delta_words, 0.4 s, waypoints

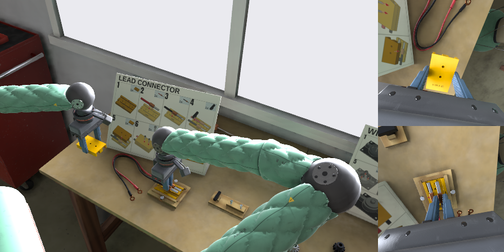R -62 945 786, 0 100 0, -52 0 -85, 10. L -334 865 902, 0 100 0, -52 0 -86, 55. Base. Camera 1858, 1 65 76, 100 -1 0

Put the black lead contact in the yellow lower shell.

R left 3 down 2 near 2 ccw 1 close 10 L right 0 close 10 B500500500
